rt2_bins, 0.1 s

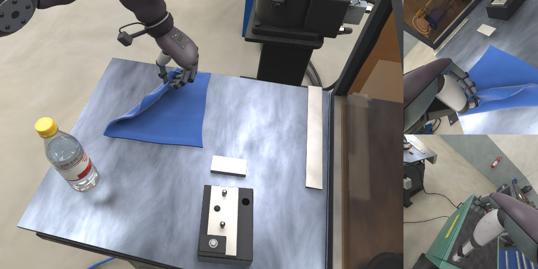R 475 -326 465, 0 0 -100, 100 0 0, 114, tips 15 -24 137, 21 109 141, 4 109 141, -13 110 136, -28 111 118. L 307 765 50, -19 1 -98, -97 15 19, 2, tips 15 -22 139, 20 -39 139, 4 -39 139, -13 -42 136, -27 -45 121. Camera 518 250 639, -15 54 -83, 97 23 -2

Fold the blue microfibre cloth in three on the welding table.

0 128 128 128 128 128 128 0 128 128 128 128 128 128 128 128 128 128 128 128 128 128 128 133 135 128 128 132 133 255 128 128 128 128 128 128 128 128 128 128 128 128 128 128 128
